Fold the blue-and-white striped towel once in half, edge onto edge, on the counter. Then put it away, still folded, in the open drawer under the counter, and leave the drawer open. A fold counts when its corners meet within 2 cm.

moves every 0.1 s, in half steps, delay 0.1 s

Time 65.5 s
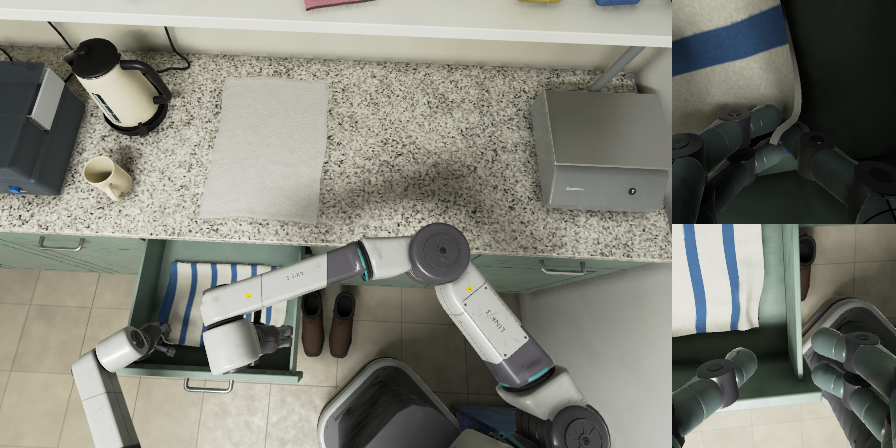C572 R463712254511599510599490494032t500475645i512524647m488524647e544654284 L375769254489599511460506408000t500506647i512490648m488493648e423693165

L492490509
L492496509
L493504504
L499508501499500501500
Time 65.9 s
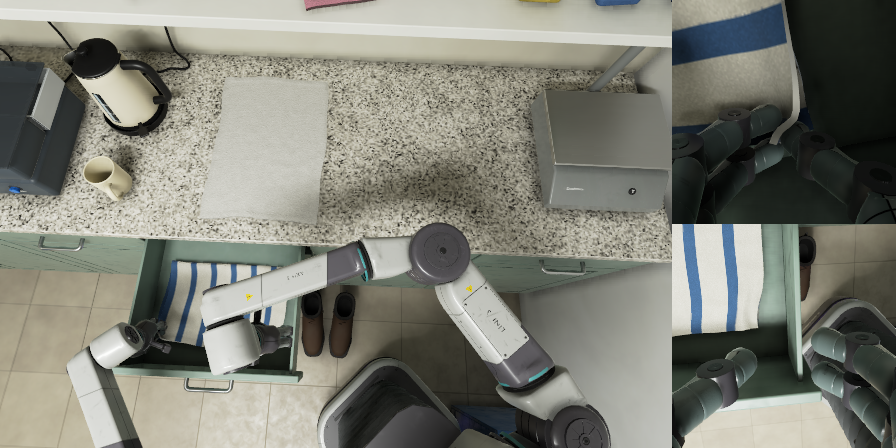C572 R463712254511599510599490494032t500475645i512524647m488524647e544654284 L372769256490599511460506408000t500506647i512490648m488493648e425691170

L501504499
L504498499
hold
hold
L503496494t500488494
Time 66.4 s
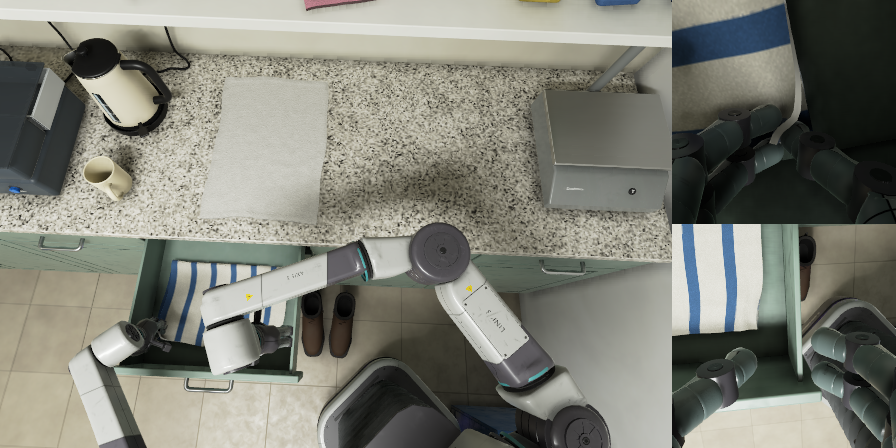C572 R463712254511599510599490494032t500475645i512524647m488524647e544654284 L372770256489599510460505408000t500506647i512491648m488493648e426691171

L504496493t500494496i500505497m500504497
L503496491t500506498i500496499m500495499
L503494489t500514499i500490499m500488499
L503494489t500515499i500489499m500487499
